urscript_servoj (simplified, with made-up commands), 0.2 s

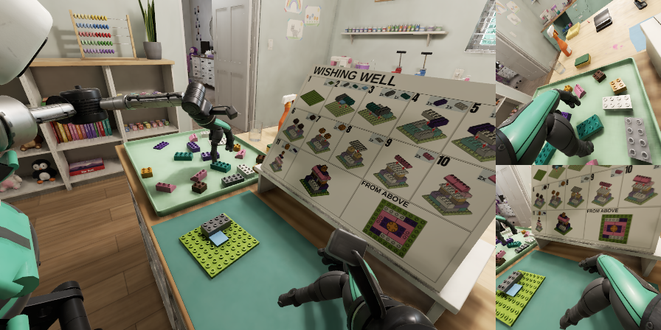R joints 91 108 -83 125 -51 32 -172, 463 -292 64, 0 70 -72, 100 0 0, 96, tips 15 -12 123, 21 106 124, 4 106 125, -13 107 122, -28 104 102. L joints 103 41 -79 101 51 -90 76, 638 152 69, 0 0 -100, -94 -34 0, 77, tips 15 -2 124, 24 -92 125, 6 -96 125, -10 -40 66, -21 -39 59. Torso joints 105. Camera 222 -382 393, 63 62 -48, 72 -70 4
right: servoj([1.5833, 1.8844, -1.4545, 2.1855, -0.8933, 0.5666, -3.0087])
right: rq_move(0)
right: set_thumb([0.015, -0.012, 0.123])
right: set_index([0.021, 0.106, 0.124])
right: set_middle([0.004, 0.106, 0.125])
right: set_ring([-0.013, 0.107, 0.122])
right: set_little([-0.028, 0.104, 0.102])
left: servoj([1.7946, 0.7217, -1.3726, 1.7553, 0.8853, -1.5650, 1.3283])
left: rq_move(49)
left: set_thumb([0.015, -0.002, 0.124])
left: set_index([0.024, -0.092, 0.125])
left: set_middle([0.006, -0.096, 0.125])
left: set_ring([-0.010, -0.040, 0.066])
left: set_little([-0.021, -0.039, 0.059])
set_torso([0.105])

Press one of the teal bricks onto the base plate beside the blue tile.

left: servoj([1.7794, 0.7269, -1.3779, 1.7615, 0.8726, -1.5543, 1.3359])
left: rq_move(108)
left: set_thumb([0.015, -0.016, 0.124])
left: set_index([0.024, -0.079, 0.125])
left: set_middle([0.006, -0.084, 0.125])
